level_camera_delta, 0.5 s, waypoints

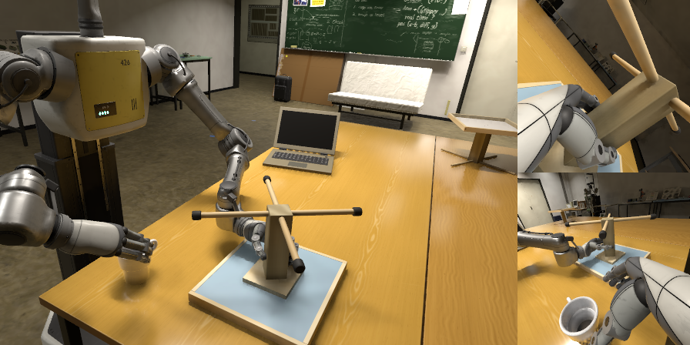R -290 471 644, 3 77 64, 100 0 -5, 104, tips 9 -10 133, 25 112 134, 6 112 135, -11 113 132. L 69 514 697, 13 5 -99, -99 0 -13, 49, tips 13 -19 134, 25 -84 135, 7 -84 135, -11 -85 131. Base. Camera 612, 2 39 92, 100 -5 0

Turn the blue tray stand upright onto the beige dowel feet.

R500500500500500500500t500500500i500499500m500500500r500500500 L500477501500502499484t503462489i498523495m499514497r500505499 B500500500
